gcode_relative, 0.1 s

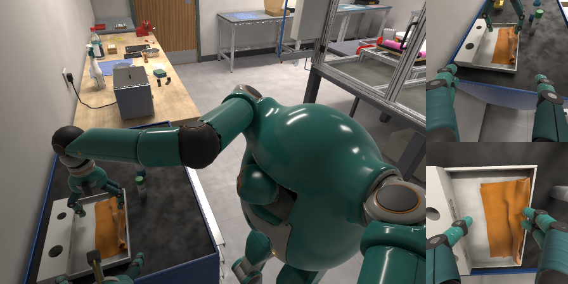R 503 -256 46, -2 0 -100, -98 21 2, 83, tips 0 -50 146, 12 50 146, -12 49 146. L 532 -24 107, 1 -80 -60, -99 7 -11, 126, tips 0 75 146, 12 -74 147, -12 -74 147. Base. Camera 472 309 619, -42 -69 -60, -85 53 -1

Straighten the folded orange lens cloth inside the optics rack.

T1 G91 G1 X-0.5 Y6.0 Z0.0 A0.0 B0.5 C0.0 S82.7
